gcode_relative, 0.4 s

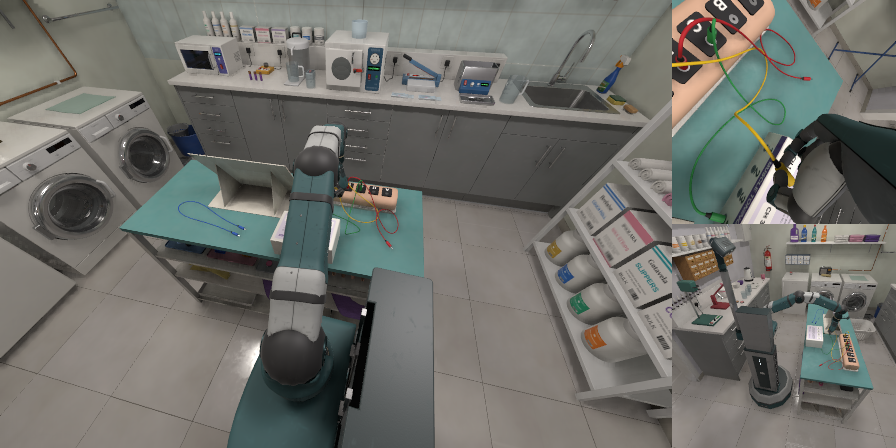R 169 -586 183, 56 17 -81, -82 27 -51, 1, tips 18 35 106, 19 56 108, 7 45 63. Base. Head -76 49. Camera -41 98 818, 16 -64 -75, -97 -25 0

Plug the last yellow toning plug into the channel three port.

G91 G1 X57.9 Y-14.3 Z-52.3 A0.2 B-3.0 C14.0 S0.4
M100 (thumb) 0.0 2.2 -1.0
M100 (index) 0.6 -2.1 -1.9
